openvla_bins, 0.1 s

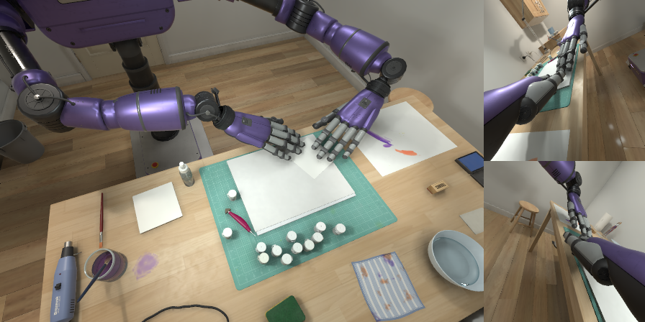R 78 -68 986, 18 49 85, 98 -1 -20, 52, tips 97 182 130, 46 251 170, 8 269 177, -31 254 171, -69 210 155. L 423 -111 1011, -16 59 79, 67 -52 53, 52, tips 98 -182 130, 47 -251 170, 6 -269 178, -31 -253 171, -69 -214 149. Camera 1507, 1 -53 -84

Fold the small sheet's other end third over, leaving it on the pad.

134 124 130 128 128 128 78 128 128 128 128 128 128 128 128 128 128 128 128 128 128 128 127 128 128 128 128 128 76 128 128 128 128 128 128 128 128 128 128 128 128 128 128 128
